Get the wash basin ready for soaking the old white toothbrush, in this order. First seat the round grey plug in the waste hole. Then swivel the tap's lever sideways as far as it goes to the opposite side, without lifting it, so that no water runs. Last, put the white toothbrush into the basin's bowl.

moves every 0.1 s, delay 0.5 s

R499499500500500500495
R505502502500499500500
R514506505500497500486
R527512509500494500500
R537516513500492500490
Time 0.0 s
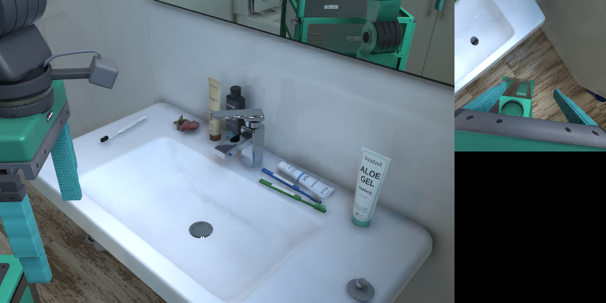C533 R445596352501600500503499400128e342532375

R545519516500490500500
R548520517500490499490
R548520517500490499500
R549521518500490499491
R549520518500489499500
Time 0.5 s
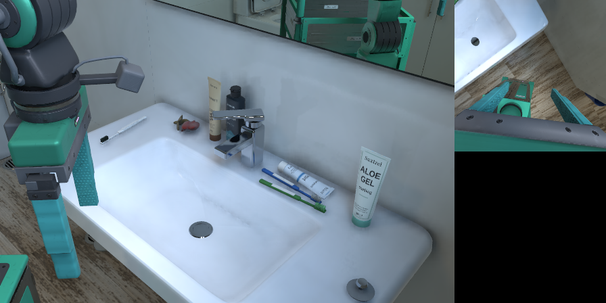C533 R458602357500600499512499401104e351531373

R549520517501489499492
R550521517501489499500
R548521517500490499491
R549520518500490499500
R548520517500490499493
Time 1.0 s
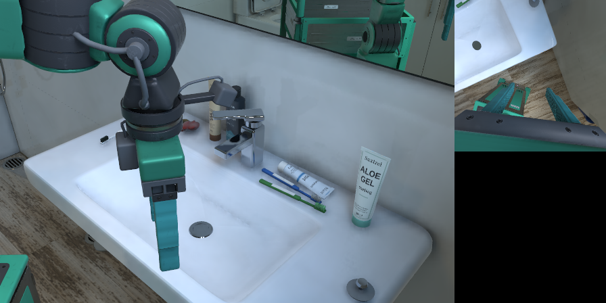C533 R483612365500600499530499405077e376533372

R547519517500490499500
R548519518500489499494
R549520518500489499500
R549520518500490499494
R549520518501490499500
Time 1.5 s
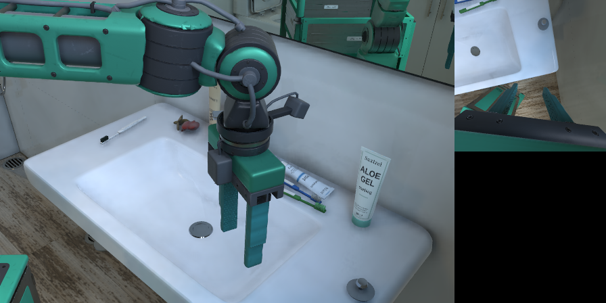C533 R509623374500600500547500412061e402541374

R549521518501490499493
R546523516500491499500
R543527517500491499500
R538530514500493499500
R532533511500495499500
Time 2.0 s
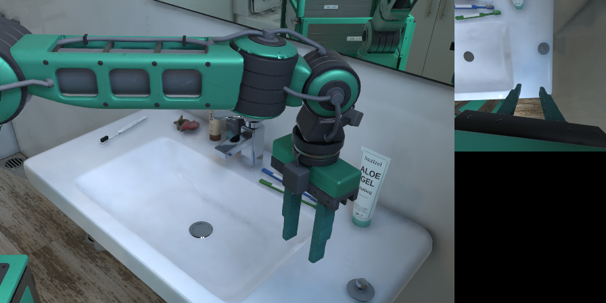C533 R532633383500600500561500421049e428556377

R523529509
R514524506
R506513503
R500505501
hold
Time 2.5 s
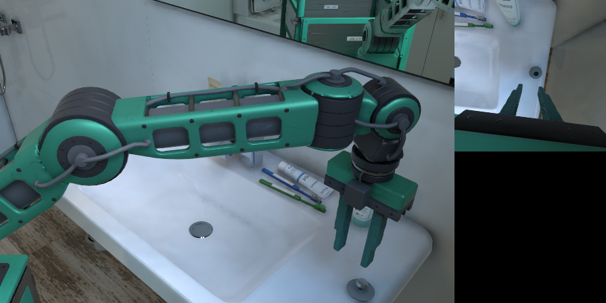C533 R556649391500600500572500431042e451581381

hold
hold
hold
hold
R496498499
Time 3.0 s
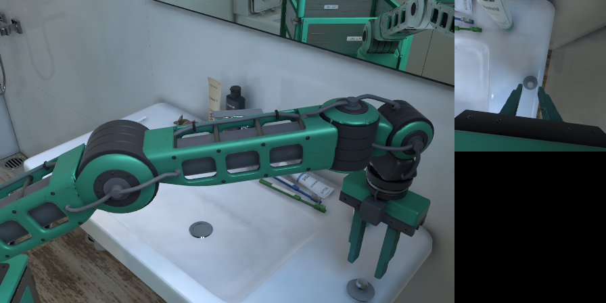C533 R559654392500600500572500431042e456590382

hold
hold
R495500500
hold
R496502500
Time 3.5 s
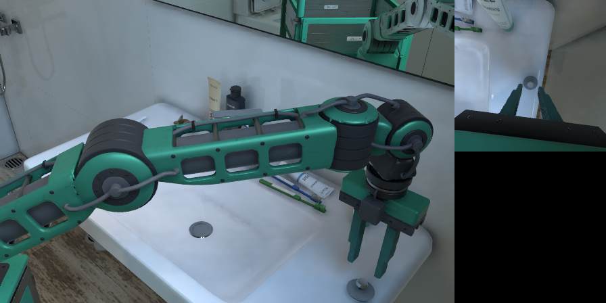C533 R559654392500600500572500431042e455589382

R497511500
R497520500
R497525500
R498525500
R498520500501499499500
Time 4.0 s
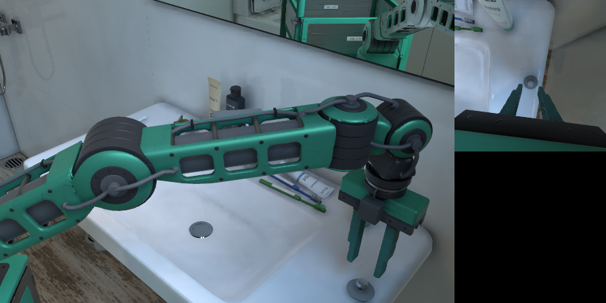C533 R559654392500600500572500431042e455589381

R498515500
R497507500
hold
hold
R497499500500500500460
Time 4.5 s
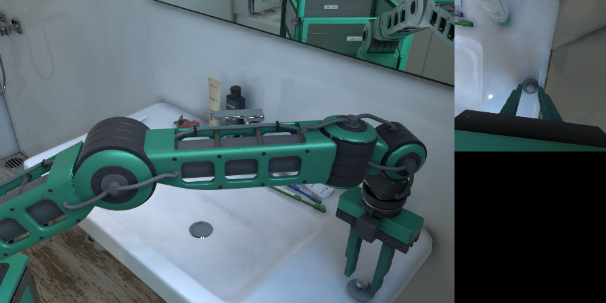C533 R559666392501600500572500431042e455589382

R497499500500500500460
R498499499500500500460
hold
R497499500500500500479
hold
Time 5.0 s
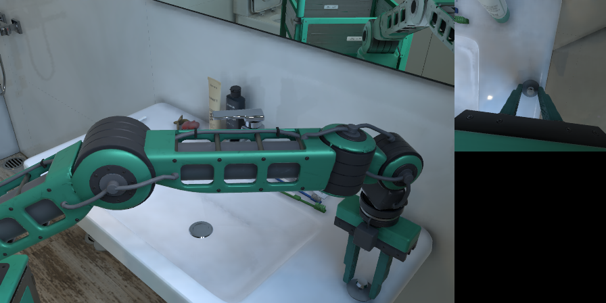C533 R559668392501600501572500431042e455588381

hold
hold
hold
hold
R497488500
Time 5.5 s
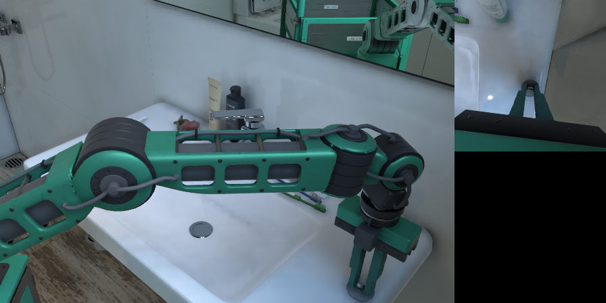C533 R559668392501600501572500431020e455589381

R494478503
R483474512
R472477523
R463484531
R458493534499500500500
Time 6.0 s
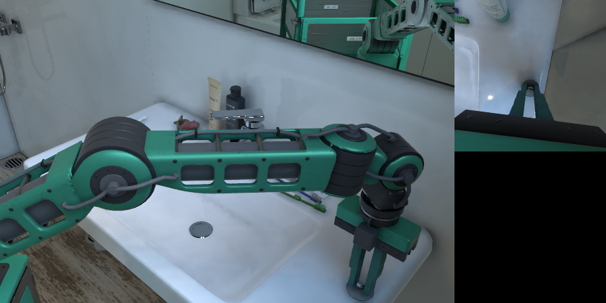C533 R559667392500600501572500431020e455588381

R455498536
R455499536
R455498537
R456498536
R456498536
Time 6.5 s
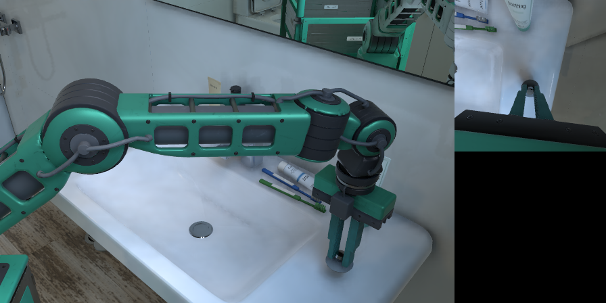C533 R543658406501600500572499431020e442572387

R455499537
R455500538
R457501537
R457505537
R458509535
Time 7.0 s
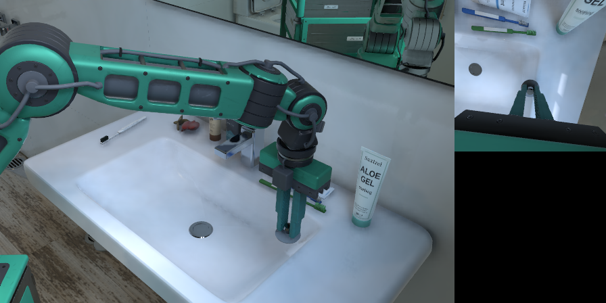C533 R521658424501600500572499431020e425557395

R459517535
R461521534
R464527533
R466530532
R472533528
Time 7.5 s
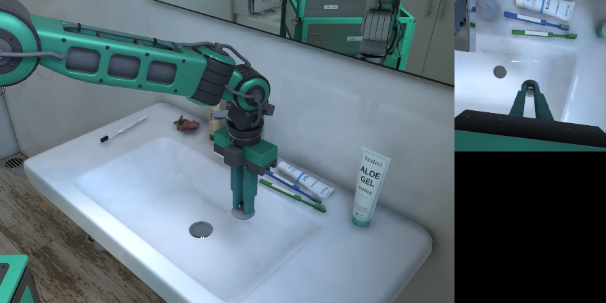C533 R501660441501600500572499431020e412550401

R478532523
R486528515
R493521508
R497510503
R499502501
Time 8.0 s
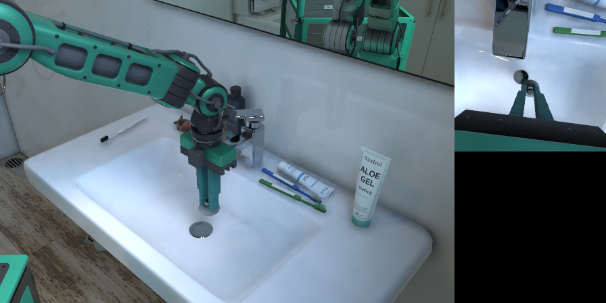C533 R483677459501600500572499431020e409550408

hold
hold
R499509500
R499518500
R499521500
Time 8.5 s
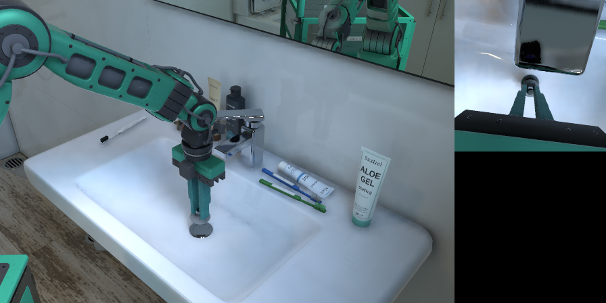C533 R480684462501600500572499431020e412553411

R500517500
R499513500
R499509501
R498505501
hold
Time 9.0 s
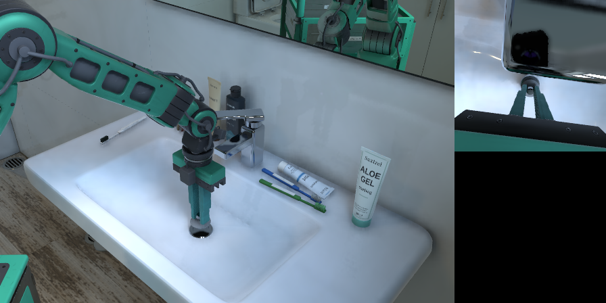C533 R481691462501600500572499431020e414555413

hold
R499499500
hold
hold
hold
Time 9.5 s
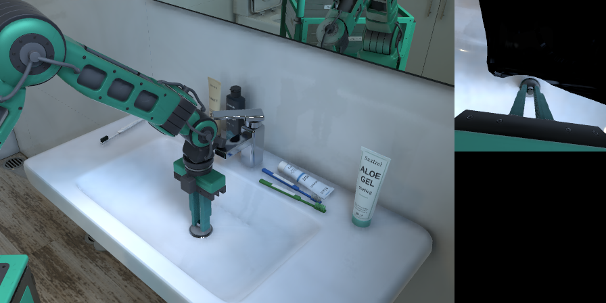C533 R481694462501600500572500431020e416557414

hold
hold
hold
hold
R499499500500500500515
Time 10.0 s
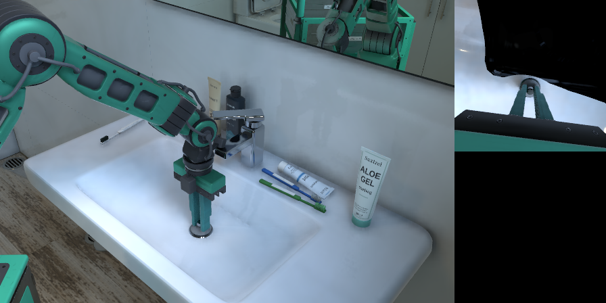C533 R481694462501600500572499431020e416557414

hold
hold
hold
hold
hold
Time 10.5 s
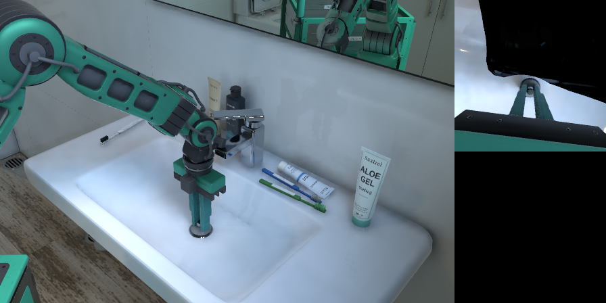C533 R481694462501600500572500431020e416557414

R499497500
R499487500
R499475501500500499500
R498460503501500498500
R498451507503500497490
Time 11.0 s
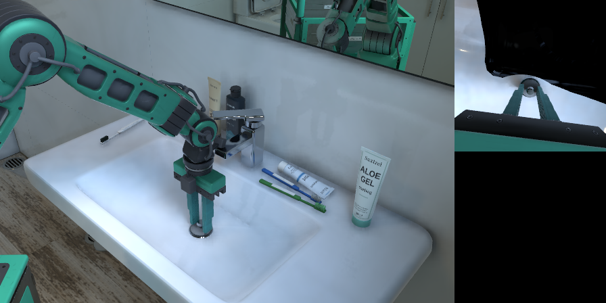C533 R481694462501600500572500431035e416557414

R498444511505500496500
R499444514506500495483
R500444516506500494500
R500443517506500494494
R499443518506500494500
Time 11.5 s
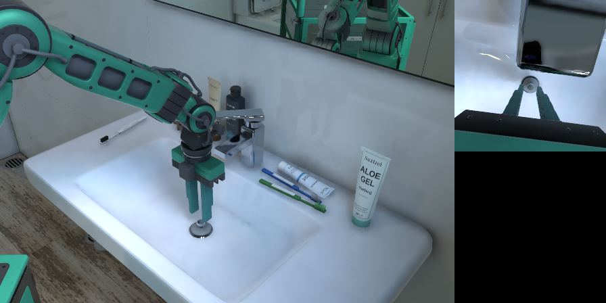C533 R480680464503600502572499431035e409551409

R500445520506500494496
R500448528505500495500
R501455537504500497495
R501466545503500498500
R502474550502500498500
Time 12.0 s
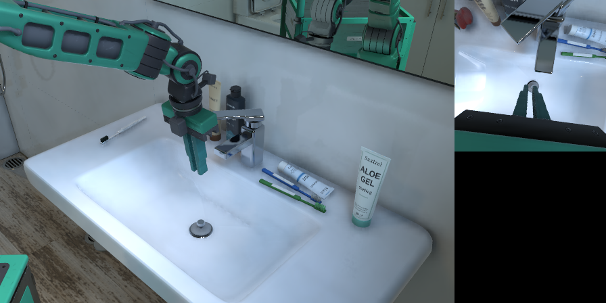C533 R481649472514598514572499431005e396542401

R507482553503500496500
R513488550506500494500
R518499537509500492500
R521509525509500491500
R520519512507501494500
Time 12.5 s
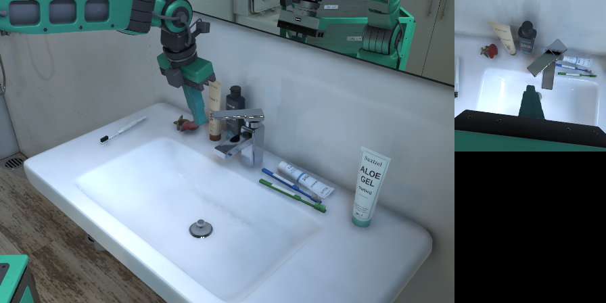C533 R482630494519596519572499431000e395543406

R516524504503500497500
R511521493501498499500
R504512486501496499500
R500504480501493499500
R496501482500490500500
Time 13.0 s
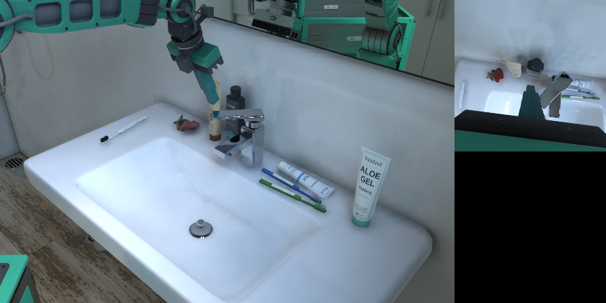C533 R491632508529591530572499431000e400548413

R497500481500488500500
R498499481500488500500
R500499481500488500500
R502499482500488500500
R504499482500488500500
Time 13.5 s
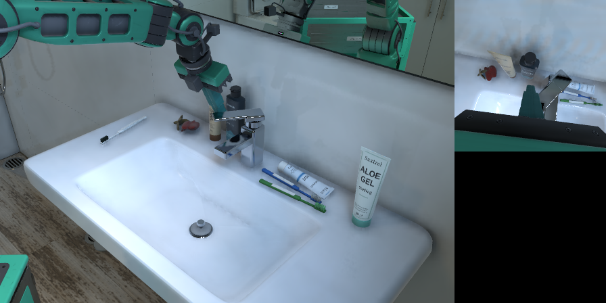C533 R494638501527590533578499438000e402547408

R505499481500488500500
R507499482500487500500
R508499484500488500500
R510499486500488501500
R511499486500488501500
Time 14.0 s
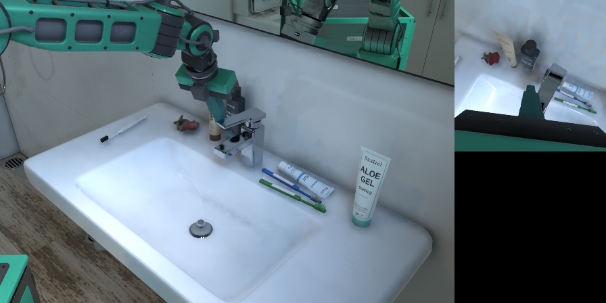C533 R494638492520590538590499456000e403545401

R513499487500488500500
R512499489500489500500
R512500492500490500500
R510500493500492500500
R508500495500495500500
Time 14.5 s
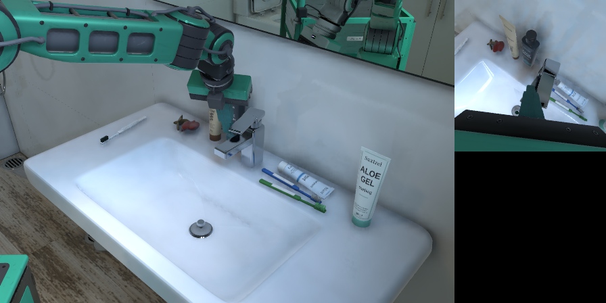C533 R500638483510590542598499478000e410547397

R506499496500497500500
hold
hold
R495498491
R485497484
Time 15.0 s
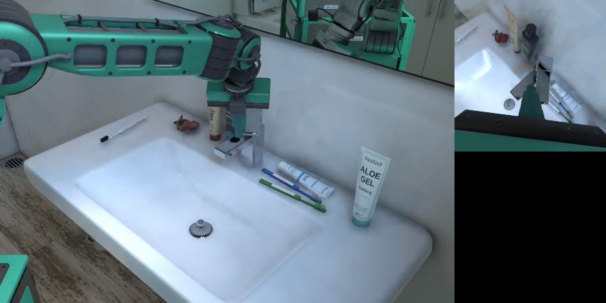C533 R506638479504590543600499492000e418552395

R469496485498503500500
R456497495496504501500
R450499508495506502500
R452501520494508502514
R455503530493508502509
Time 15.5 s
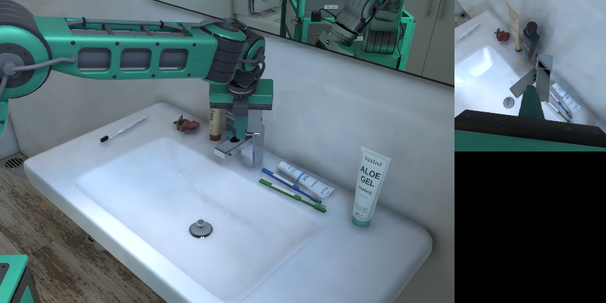C533 R502638475503590543600500493000e416550393

R457502535492508502513
R461504538492509503500
R461503540493509502519
R462504539493509502500
R460504540493509502505
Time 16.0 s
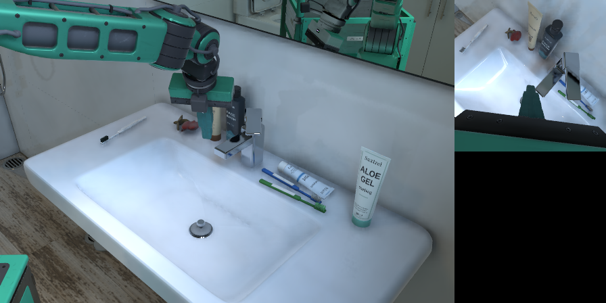C533 R481638482505594535598501482000e399542396

R461505540493509502500
R461504540493509502505
R461504540493509502500
R461504540493509502506
R463504538493508502500
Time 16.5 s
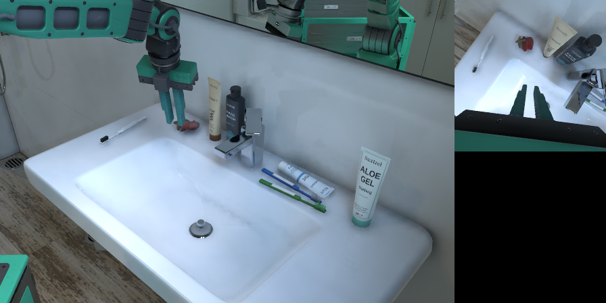C533 R462640502505598521594502466024e395544409

R462505538494508502505
R462510539494508502500
R464516538495507502500
R470525532496504501500
R475529526498503501500
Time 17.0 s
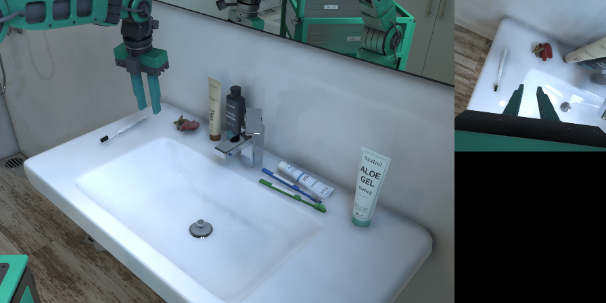C533 R441643524503600507587501450040e391551428

R482527518
R490519510
R493509504
hold
hold
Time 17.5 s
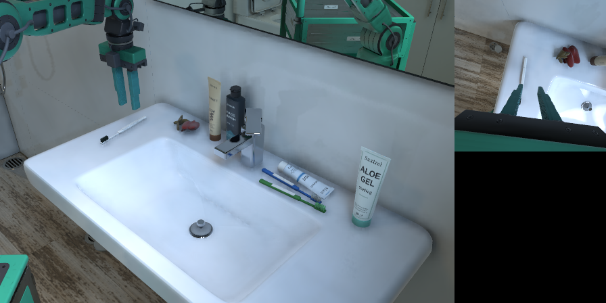C533 R426652540501600500582499443040e386564447

hold
R500509500
R500518500
R500523499500499500500
R500521499
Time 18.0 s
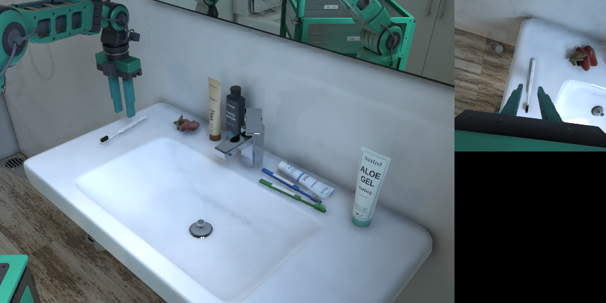C533 R423658542501600500582500442040e386566450

R500519500
R498515500
R498508500
hold
hold
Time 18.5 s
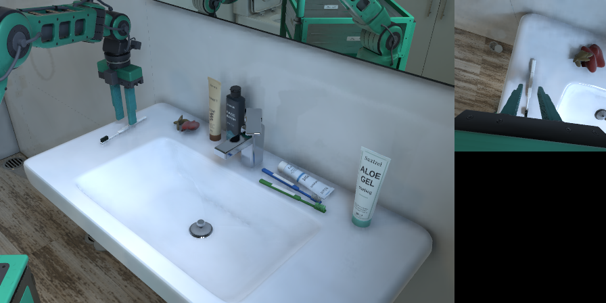C533 R424667542501600500582500443040e388568451

R499499500500500500460
hold
hold
hold
hold
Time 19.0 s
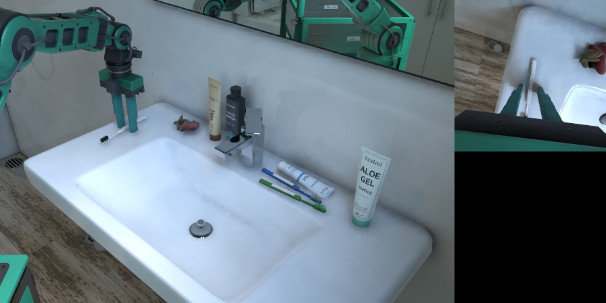C533 R423670542501600500582500443040e389569451

hold
hold
hold
R499488499
R500476497500502499500
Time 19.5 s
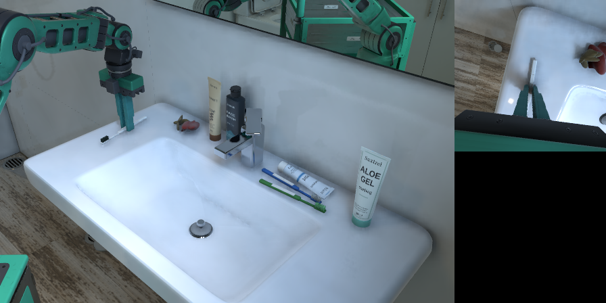C533 R423670542501600500582500443011e389569451

R504470488500507499500
R508474479499513500500
R511483471500517500500
R512493468500519500500
R512499467500519500500
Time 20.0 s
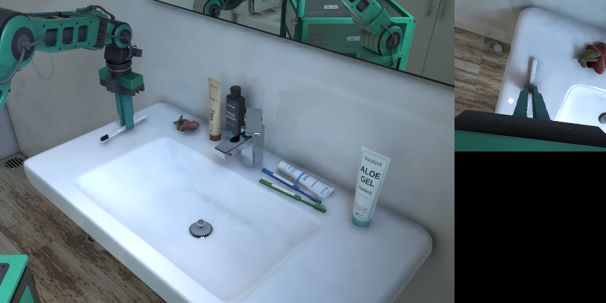C533 R424664541501600501581499442011e388567450

R513500467499519501500
R512499467499519500500
R512500467499519500500
R512499466500519500500
R513499467500519500500
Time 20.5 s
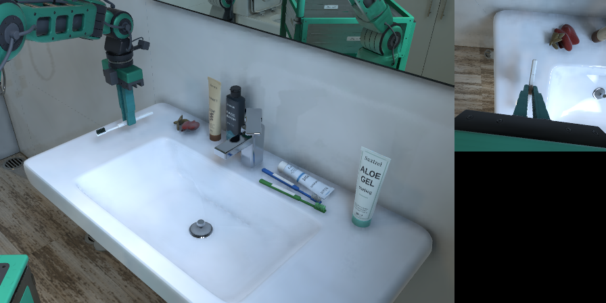C533 R430659526501600500559500419011e391558438

R512498467500520500500
R512499468500519500500
R513499467500519500500
R513499468500519500500
R512499467500519500500
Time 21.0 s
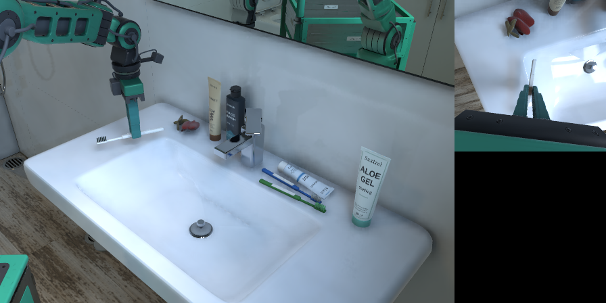C533 R436659511501600500532499405011e396552425

R512499468499519501500
R513498467499519500500
R513499467500519500500
R513499466500519500500
R513501467500519500500
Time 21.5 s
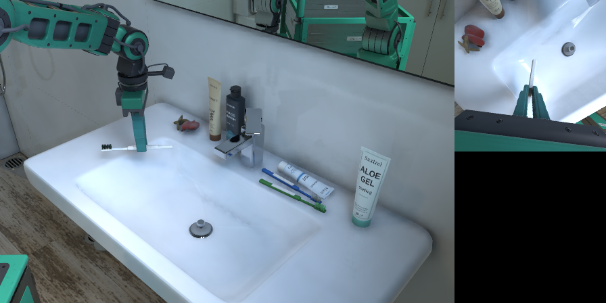C533 R443659495501600500498500400011e398547412

R513504467500519500500
R516508465500520500500
R519517465500519500500
R521526466500517500500
R522537470500514500500
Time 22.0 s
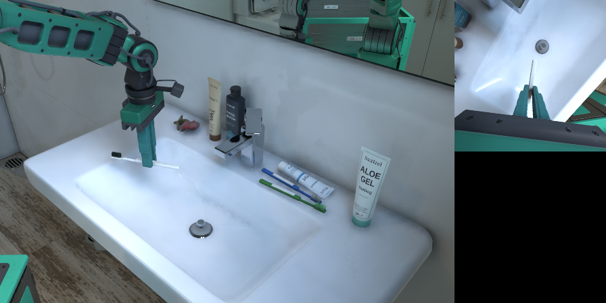C533 R451659478501600499464499407011e399543401

R521542476500511500500
R516545482500507500500
R511544489500504499500
R505539494500502499500
R502534498
